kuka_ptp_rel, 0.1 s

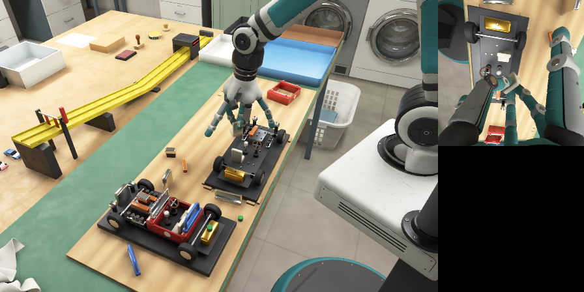R joints -20 10 124 6 43 38, 465 164 152, 4 8 -100, 93 -38 1, 5, tips 0 -11 146, 100 -33 140, 6 8 147, -6 8 146, -93 -30 143. Torso joints 687. Base. Camera -86 715 730, 57 -50 -65, -66 -75 0

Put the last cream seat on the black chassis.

PTP_REL {A1 -1.68, A2 -2.06, A3 2.60, A4 -1.39, A5 -1.56, A6 10.90}
GRIP(2.6)
SET_little({little_x 1.1, little_y 0.2, little_z 0.7})
